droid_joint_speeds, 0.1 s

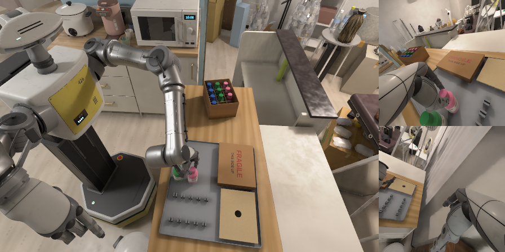R joints 83 106 -47 110 -85 86 -140, 474 -408 430, 0 0 -100, 98 -20 0, 71, tips 9 -10 133, 17 108 136, 6 47 81, -11 43 72. L joints 107 11 -105 68 -94 90 -30, 631 -68 115, 20 -7 -98, -34 -94 -1, 9, tips 16 -32 134, 16 -68 136, 7 -47 70, -11 -45 61. Torso joints 735. Base. Camera 737 -447 900, -19 59 -78, 95 30 0

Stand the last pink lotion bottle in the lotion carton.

[0.00, 0.00, 0.00, 0.00, 0.00, 0.00, 0.00, 0.31, 0.000, 0.000, 0.000, 0.000, 0.000, 0.000, 0.000, 0.000, 0.000, 0.000, 0.000, 0.000, 0.00, 0.00, 0.00, 0.00, 0.00, 0.00, 0.00, 1.00, 0.000, 0.000, 0.000, 0.000, 0.000, 0.000, 0.001, -0.010, -0.013, 0.000, 0.000, 0.000, 0.000, 0.000, 0.000, 0.00]
